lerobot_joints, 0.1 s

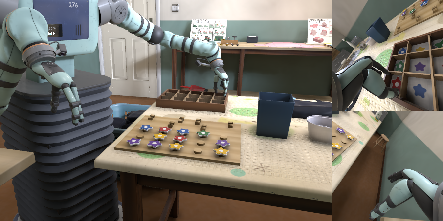R joints 23 16 -7 140 68 -148 82, 419 -196 171, 0 0 -100, 100 0 0, 81, tips 13 -10 103, 18 89 104, 3 89 105. L joints -11 66 14 80 114 -61 -31, 372 585 46, -2 -3 -100, -95 30 1, 28, tips 13 -11 104, 13 -67 106, 5 -38 53. Torso joints 196. Base. Camera 936 -476 364, -61 73 -32, 77 64 0
{"right_j1.pos": 22.8, "right_j2.pos": 15.6, "right_j3.pos": -7.1, "right_j4.pos": 139.7, "right_j5.pos": 67.7, "right_j6.pos": -148.0, "right_j7.pos": 81.7, "right_grip.pos": 100, "right_thumb_x.pos": 12.6, "right_thumb_y.pos": -10.3, "right_thumb_z.pos": 103.3, "right_index_x.pos": 17.8, "right_index_y.pos": 89.0, "right_index_z.pos": 104.3, "right_middle_x.pos": 3.4, "right_middle_y.pos": 89.5, "right_middle_z.pos": 105.3, "left_j1.pos": -11.0, "left_j2.pos": 65.8, "left_j3.pos": 14.1, "left_j4.pos": 80.3, "left_j5.pos": 113.9, "left_j6.pos": -60.8, "left_j7.pos": -30.8, "left_grip.pos": 35, "left_thumb_x.pos": 12.8, "left_thumb_y.pos": -11.3, "left_thumb_z.pos": 104.1, "left_index_x.pos": 12.5, "left_index_y.pos": -66.5, "left_index_z.pos": 105.6, "left_middle_x.pos": 5.4, "left_middle_y.pos": -37.8, "left_middle_z.pos": 53.2, "t1.pos": 196.0, "forward.pos": 0.0, "left.pos": 0.0, "turn_left.pos": 0.0}

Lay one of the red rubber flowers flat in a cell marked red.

{"right_j1.pos": 22.8, "right_j2.pos": 15.6, "right_j3.pos": -7.1, "right_j4.pos": 139.8, "right_j5.pos": 67.7, "right_j6.pos": -148.1, "right_j7.pos": 81.7, "right_grip.pos": 100, "right_thumb_x.pos": 12.6, "right_thumb_y.pos": -10.2, "right_thumb_z.pos": 103.3, "right_index_x.pos": 17.8, "right_index_y.pos": 89.0, "right_index_z.pos": 104.3, "right_middle_x.pos": 3.4, "right_middle_y.pos": 89.4, "right_middle_z.pos": 105.3, "left_j1.pos": -11.2, "left_j2.pos": 66.0, "left_j3.pos": 14.3, "left_j4.pos": 80.5, "left_j5.pos": 114.1, "left_j6.pos": -60.9, "left_j7.pos": -30.6, "left_grip.pos": 38, "left_thumb_x.pos": 12.9, "left_thumb_y.pos": -9.2, "left_thumb_z.pos": 104.2, "left_index_x.pos": 12.6, "left_index_y.pos": -66.2, "left_index_z.pos": 105.6, "left_middle_x.pos": 5.4, "left_middle_y.pos": -37.4, "left_middle_z.pos": 53.7, "t1.pos": 196.0, "forward.pos": 0.1, "left.pos": 0.1, "turn_left.pos": 0.0}
